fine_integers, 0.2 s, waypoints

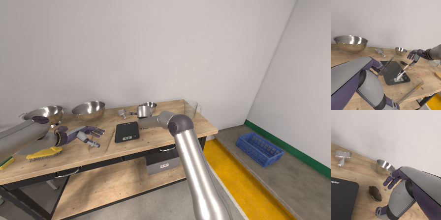R 764 -282 75, 31 -5 -95, 77 -58 27, 62, tips 16 12 137, 26 90 138, 5 91 138, -15 91 134. L 631 42 133, -17 -71 -69, -97 23 0, 92, tips 18 0 138, 28 -109 139, 6 -107 138, -17 -104 134. Camera 49 -46 571, 75 -44 -49, -50 -86 0
76362,-28183,7519,26146,13317,3766,6173,1609,1215,13659,2605,9026,13779,550,9050,13788,-1533,9052,13386,63150,4173,13290,15036,-19029,6475,9186,1760,13,13751,2780,-10898,13858,550,-10749,13834,-1654,-10394,13416

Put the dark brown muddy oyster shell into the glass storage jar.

76393,-28156,7522,26147,13312,3768,6188,1616,1226,13661,2630,9016,13834,550,9104,13771,-1578,9124,13396,63148,4202,13385,15034,-19030,6480,7712,1966,-4077,13449,3079,-9086,14147,450,-9156,13738,-1957,-9820,13462
